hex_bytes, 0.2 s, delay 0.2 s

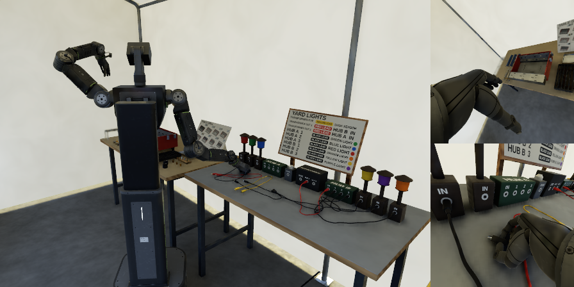R 206 752 1849, 12 87 49, 97 0 -24, 3, tips 15 27 90, 17 47 92, 6 38 53, -8 35 48, -18 35 43. L -753 105 2053, 0 100 0, 6 0 -100, 81, tips 13 10 103, 18 -89 104, 3 -90 105, -11 -90 102, -24 -88 86. Base. Camera 1570, 0 28 96, 100 0 0

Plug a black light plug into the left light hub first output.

8537FE76A800800800FFF800800800800800800800800800800800800800800800800800800800800800000800800800800800800800800800800800800800800800800800800
